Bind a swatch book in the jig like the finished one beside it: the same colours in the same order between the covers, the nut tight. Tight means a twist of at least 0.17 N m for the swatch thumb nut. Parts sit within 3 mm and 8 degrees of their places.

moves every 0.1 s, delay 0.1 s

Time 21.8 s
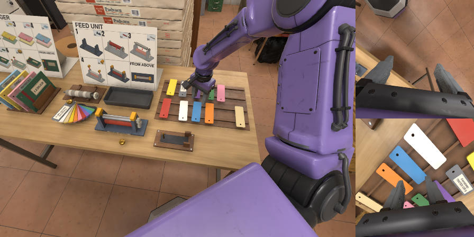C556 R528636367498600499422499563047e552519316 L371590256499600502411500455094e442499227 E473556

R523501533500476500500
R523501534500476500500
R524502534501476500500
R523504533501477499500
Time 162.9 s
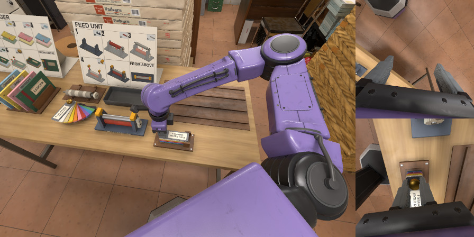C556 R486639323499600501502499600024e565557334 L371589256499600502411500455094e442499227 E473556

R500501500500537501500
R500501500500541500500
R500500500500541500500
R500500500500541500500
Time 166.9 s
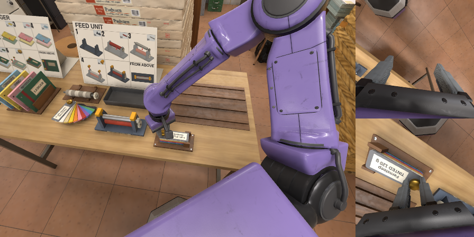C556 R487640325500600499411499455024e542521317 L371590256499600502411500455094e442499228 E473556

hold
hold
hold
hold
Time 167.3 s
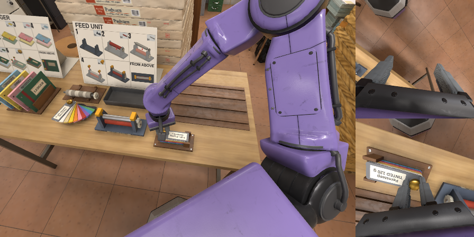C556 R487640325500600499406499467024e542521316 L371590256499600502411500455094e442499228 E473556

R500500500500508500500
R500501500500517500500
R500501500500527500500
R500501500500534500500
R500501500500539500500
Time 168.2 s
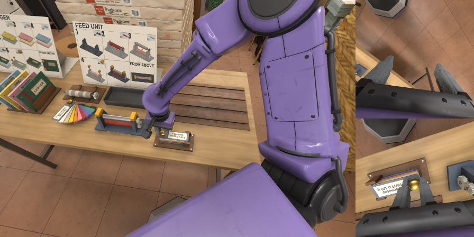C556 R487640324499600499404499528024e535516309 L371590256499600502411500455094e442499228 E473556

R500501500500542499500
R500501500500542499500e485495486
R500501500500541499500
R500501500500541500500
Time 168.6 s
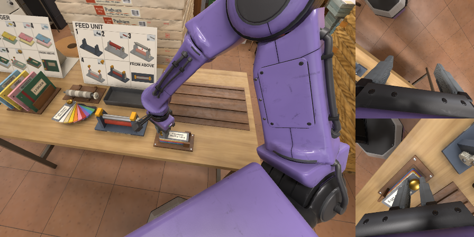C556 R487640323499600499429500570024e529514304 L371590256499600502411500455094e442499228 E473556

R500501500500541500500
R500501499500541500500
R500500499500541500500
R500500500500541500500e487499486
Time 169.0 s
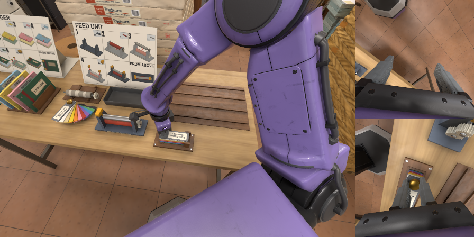C556 R486640323498600500469500595024e525513300 L371590256499600502411500455094e442499228 E473556

R500500500500541499500
R500500500500541499500
R500500500500539500500e488500488
R500500500500528500500
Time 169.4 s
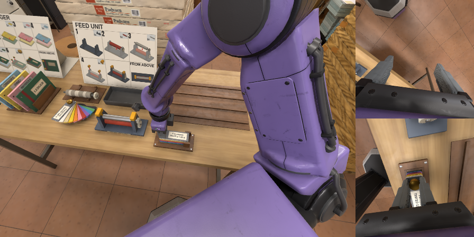C556 R486640323499600500517500599024e520512295 L371590256499600502411500455094e442499228 E473556

hold
hold
hold
hold
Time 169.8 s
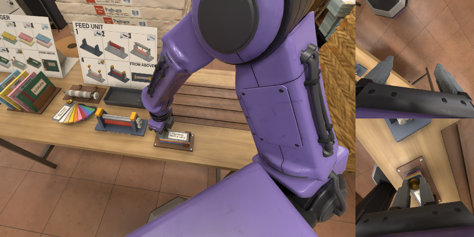C556 R485640323499600501541500591024e518512292 L371590256499600502411500455094e442499228 E473556

R500500500500500500516
hold
hold
hold
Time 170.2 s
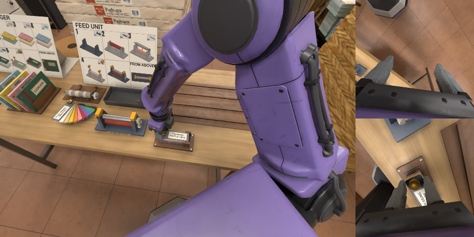C556 R485640323499600501541500591040e518512292 L371590256499600502411500455094e442499228 E473556

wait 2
R500500500500479500500
R500500500500458500500e513500514
R500500500500443500500
R500500500500438500500e520502521
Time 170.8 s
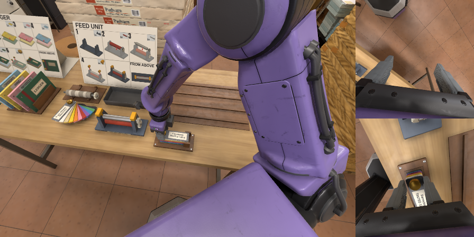C556 R486640323499600500514500599040e520512294 L372590256499600502411500455094e442499228 E473556

R500500500500437500500
R500499500500436500500
R500499500500437500500e522505523
R500500500500437500500
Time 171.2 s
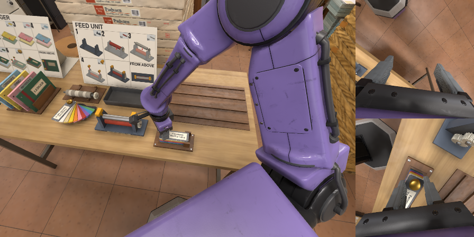C556 R487639323499600500443500582040e526513301 L371590256499600502411500455094e442499228 E473556

R500500500500437500500
R500500501500437500500e525511524
R500500500500437500500
R501500500500437500500
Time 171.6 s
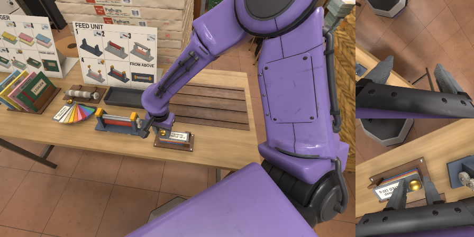C556 R487640324500600499402500522040e534516309 L371590256499600502411500455094e442499228 E473556

R501500500500436500500e526517523
R500500500500436500500
R500500500500437500500
R500500501500437500500e523521521
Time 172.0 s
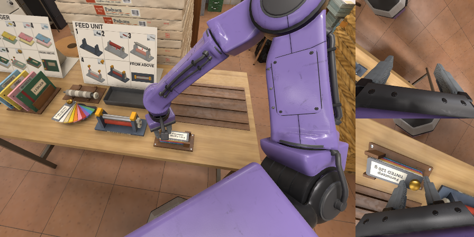C556 R487639325500600499414500450040e542521317 L371590256499600502411500455094e442499228 E473556

R500500500500437500500
R500500500500437500500
R500500500500437500500e519523516
R500500500500436500500
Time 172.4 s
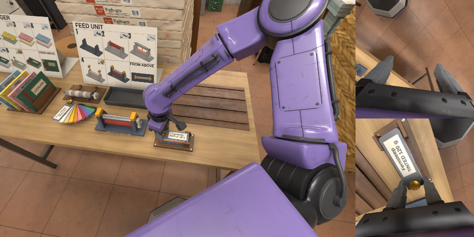C556 R486640326501600499470500405040e550528323 L371590256499600502411500455094e442499228 E473556

R500500500500436500500e517524513
R500500500500436500500
R500500500500437500500e514523510
R500500500500437500500
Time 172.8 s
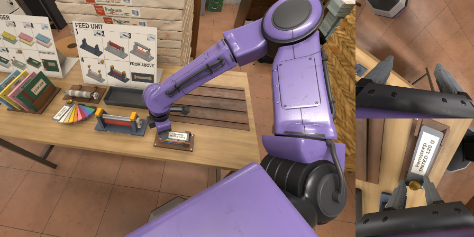C556 R485639326501600500543499410040e556536328 L371590256499600502411500455094e442499228 E473556

R500501500500437500500
R500500500500436500500e509519507
R500500500500436500500
R500500500500436500500e509519506
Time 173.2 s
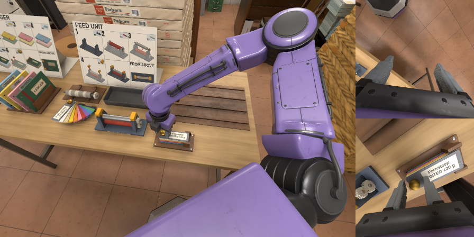C556 R484639325501600501596499472040e560544331 L371590256499600502411500455094e442499228 E473556

R500500500500437500500
R500500500500437500500e509519505
R500500500500436501500
R500500500500436501500
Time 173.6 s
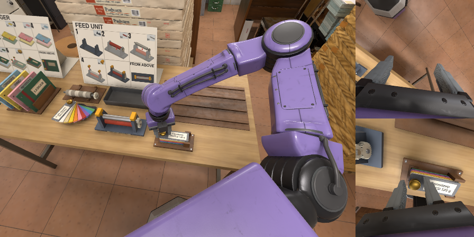C556 R484639324500600501590499544040e563550333 L371590256499600502411500455094e442499228 E473556

R500500500500436500500e506516503
R500500500500437500500
R500500500500436500500
R500500500500440500500e505514502
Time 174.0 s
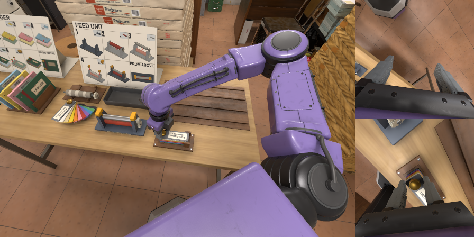C556 R485639323499600501536499593040e565555333 L372590256499600502411500455094e442499228 E473556

R500500500500457500500
R500500500500477500500
hold
hold
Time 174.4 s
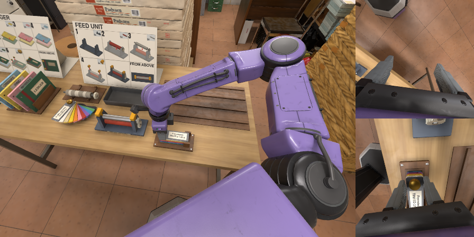C556 R486639323499600501499499600040e565558334 L371590256499600502411500455094e442499228 E473556

hold
hold
R501500500500500500494
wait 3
R500500499500500500494
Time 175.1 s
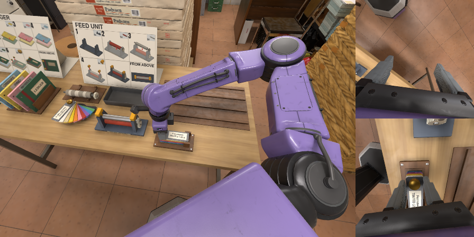C556 R486639323499600501498499600034e565558334 L371590256499600502411500455094e442499228 E473556

hold
R500500500500500500494
hold
R500500500500500500494
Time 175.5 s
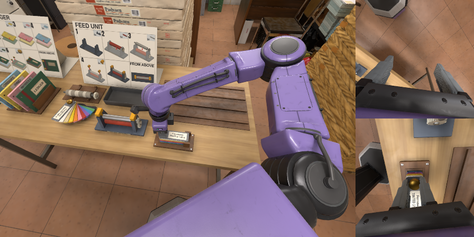C556 R486639323499600501498499600025e565558334 L371590256499600502411500455094e442499228 E473556

hold
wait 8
R500500500500508500500
R500501500500517500500
R500501500500528500500
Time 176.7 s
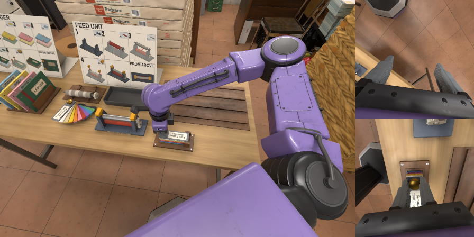C556 R486639323499600500500500600024e565558334 L371590256499600502411500455094e442499228 E473556

R500501500500536500500e497493499
R500501500500541500500
R500501500500543500500e498493499
R500501500500543500500
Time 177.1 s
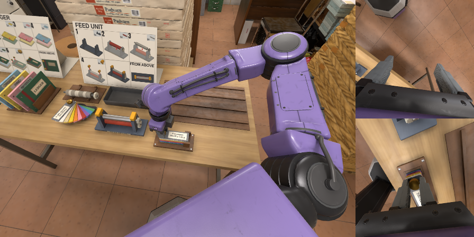C556 R485639323499600501536500593024e565555333 L371590256499600502411500455094e442499228 E473556

R500501500500543500500
R500501500500544500500e496490498
R500501500500544500500
R500501500500544500500
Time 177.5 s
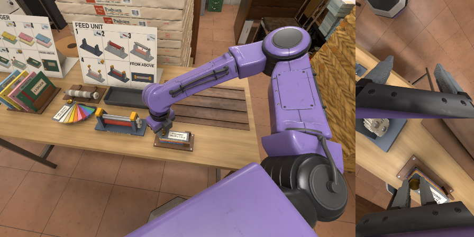C556 R485639323499600501577500564024e564552333 L371590256499600502411500455094e442499228 E473556

R500501500500543500500e496491498
R501501500500543500500
R501501500500543500500
R501501500500543500500e495488497
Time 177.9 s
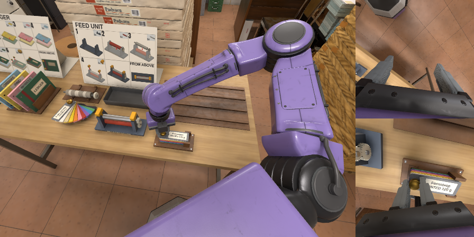C556 R484639324500600501598500518024e562548332 L371589256499600502411500455094e442499228 E473556

R500501500500544500500
R500501500500544500500e494490497
R500501500500541500500
R500501500500529500500
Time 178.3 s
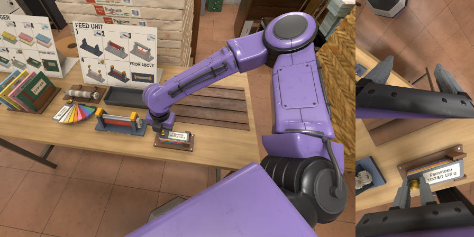C556 R484639325501600501592500461024e560543331 L371590256499600502411500455094e442499228 E473556

hold
R501501500500506500500
hold
hold
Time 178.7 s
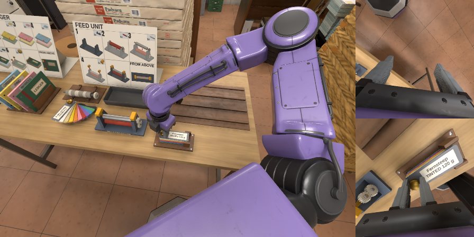C556 R484639325501600501583500444024e559542330 L371590256499600502411500455094e442499228 E473556

hold
R501501500500507500500
R501501500500515500500
R501501500500527500500e495493498
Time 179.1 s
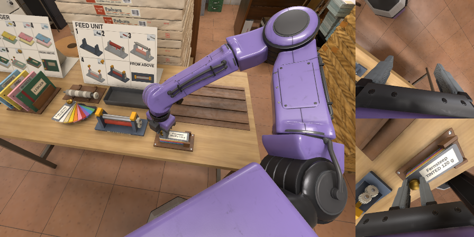C556 R485639325501600501581500442024e559542330 L372590256499600502411500455094e442499228 E473556

R501501500500535500500
R501501500500541500500
R501501500500543500500e491488494
R501501500500543500500
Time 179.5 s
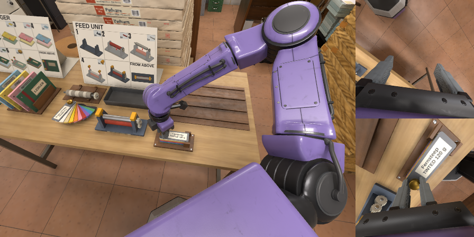C556 R485640326501600500550500413024e557537328 L371590256499600502411500455094e442499228 E473556

R501501500500543500500
R501501500500543500500
R501501500500543499500e489486493
R501501500499543499500
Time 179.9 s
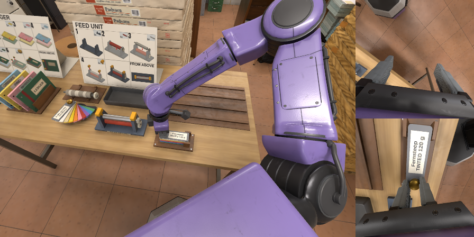C556 R486639326501600500508500400024e554533326 L372590256499600502411500455094e442499228 E473556

R501501499499544500500
R501501499500544500500
R501501499500544500500e486486489
R501501499500543500500
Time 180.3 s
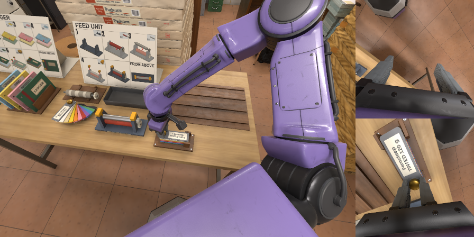C556 R486640326501600499458499409024e550529323 L371590256499600502411500455094e442499228 E473556

R501501499500543500500
R501501499500543500500e484487488
R501501499500541500500
R501501499500529500500
